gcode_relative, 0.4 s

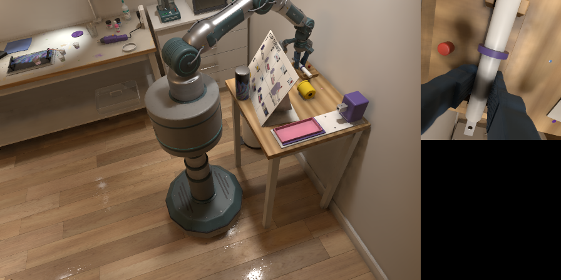R 715 154 872, 0 0 -100, -100 5 0, 18. Base. Camera -138 -992 1843, 16 64 -75, 93 -34 -10

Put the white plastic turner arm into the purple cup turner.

G91 G1 X-0.1 Y0.6 Z18.2 A0.0 B0.0 C0.0 S0.1
